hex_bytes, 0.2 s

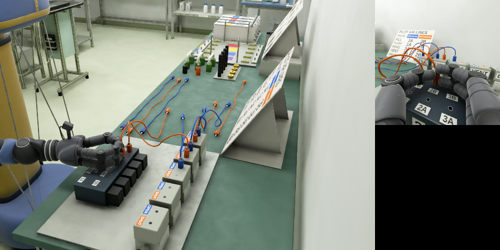R -173 530 794, 100 -2 4, 4 -3 -100, 1, tips 0 -15 160, 15 5 161, -15 12 161. Camera 622, 1 49 87, 100 -2 0

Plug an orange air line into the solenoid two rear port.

7E57FD827800800800FFF800800800800800800800800800
